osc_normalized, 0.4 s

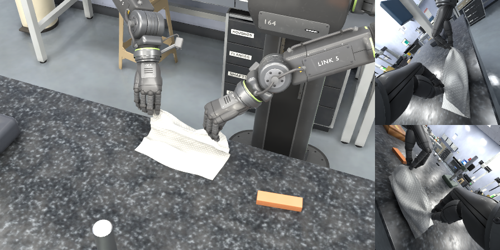R 515 -239 98, 12 6 -99, 89 43 14, 0, tips 11 34 105, 17 44 106, 2 43 106, -11 38 102, -24 40 92. L 531 -83 99, 7 -12 -99, -52 84 -14, 0, tips 12 -35 105, 18 -43 106, 4 -39 106, -11 -38 102, -24 -40 92. Camera 1239 143 836, -66 -27 -70, -38 93 0

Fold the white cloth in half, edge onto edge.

[-0.059, -0.016, 0.120, 0.020, -0.033, 0.021, 1.00, 0.000, 0.000, 0.000, 0.000, 0.000, 0.000, 0.000, 0.000, 0.000, 0.000, 0.000, 0.000, 0.000, 0.000, 0.000, -0.080, -0.017, 0.115, -0.037, -0.033, 0.066, 1.00, 0.000, 0.000, 0.000, 0.000, 0.000, 0.000, 0.000, 0.000, 0.000, 0.000, 0.000, 0.000, 0.000, 0.000, 0.000]
